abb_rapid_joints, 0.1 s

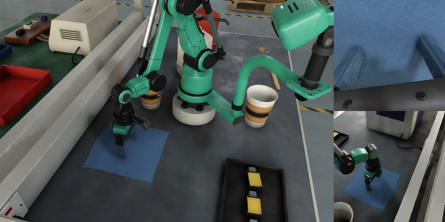R joints -10 28 160 0 90 56, 261 44 14, 0 0 -100, 72 69 0, 71. Camera 442 575 587, -39 -67 -63, -86 50 1
MoveAbsJ [-9.6,28.3,159.7,0.0,90.0,56.0], vmax, fine, tool0;
g_MoveTo 71.0;

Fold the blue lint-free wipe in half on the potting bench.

MoveAbsJ [-9.6,28.6,160.0,0.0,90.0,56.0], vmax, fine, tool0;
g_MoveTo 66.0;
